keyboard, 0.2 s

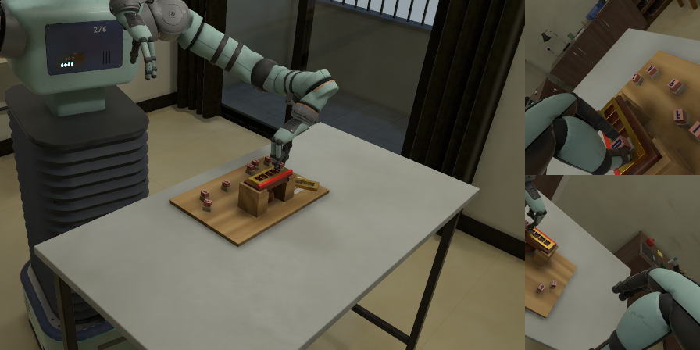R -228 397 1121, 0 100 0, 57 0 -82, 81, tips 13 -10 103, 18 89 104, 3 89 105. L 95 605 1111, -3 100 -4, 64 5 77, 3, tips 13 -28 104, 13 -50 105, 5 -38 53. Camera 1489, 4 50 87, 100 -9 0

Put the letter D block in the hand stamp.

L> z2 thumb 0 2 1 index 0 -2 1
